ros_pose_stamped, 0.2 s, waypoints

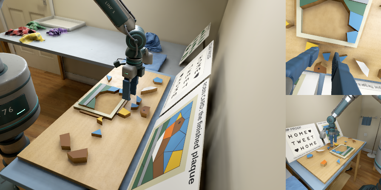R 509 360 85, 0 0 -100, -15 99 0, 42. Camera 887 -199 554, -41 71 -58, 83 55 9
pose: {position: {x: 0.5094, y: 0.3605, z: 0.0851}, orientation: {x: 0.074, y: -0.997, z: 0.001, w: 0.000}}
gripper: {position: 0.0423}

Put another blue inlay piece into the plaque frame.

pose: {position: {x: 0.5186, y: 0.3597, z: 0.0846}, orientation: {x: -0.111, y: -0.994, z: 0.000, w: 0.000}}
